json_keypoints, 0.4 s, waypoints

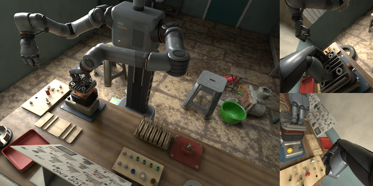R 511 -357 242, 0 0 -100, 81 59 0, 0, tips 23 44 81, 24 48 124, 6 44 75, -13 40 67. L 467 -106 211, 3 -1 -100, 0 100 -1, 37, tips 17 -20 124, 26 -74 125, 6 -74 124, -14 -43 56. Base. Camera 946 400 832, -65 -24 -72, -43 90 9
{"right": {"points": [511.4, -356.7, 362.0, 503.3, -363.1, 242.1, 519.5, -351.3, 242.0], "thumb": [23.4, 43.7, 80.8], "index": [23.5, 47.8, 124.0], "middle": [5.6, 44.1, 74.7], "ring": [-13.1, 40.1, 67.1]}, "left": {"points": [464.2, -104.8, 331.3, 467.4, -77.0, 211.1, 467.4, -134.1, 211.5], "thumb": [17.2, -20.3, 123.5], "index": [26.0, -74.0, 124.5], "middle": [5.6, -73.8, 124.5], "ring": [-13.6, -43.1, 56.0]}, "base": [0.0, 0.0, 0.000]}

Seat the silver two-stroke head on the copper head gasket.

{"right": {"points": [511.0, -356.2, 362.4, 502.9, -362.7, 242.4, 519.1, -350.9, 242.3], "thumb": [23.9, 43.6, 80.3], "index": [23.4, 47.0, 123.2], "middle": [5.6, 43.9, 75.5], "ring": [-13.0, 39.8, 67.1]}, "left": {"points": [463.0, -103.8, 312.0, 466.3, -83.3, 192.0, 466.3, -125.6, 192.2], "thumb": [19.4, -44.4, 117.4], "index": [25.1, -61.4, 121.7], "middle": [5.6, -61.8, 121.1], "ring": [-13.5, -43.1, 56.0]}}
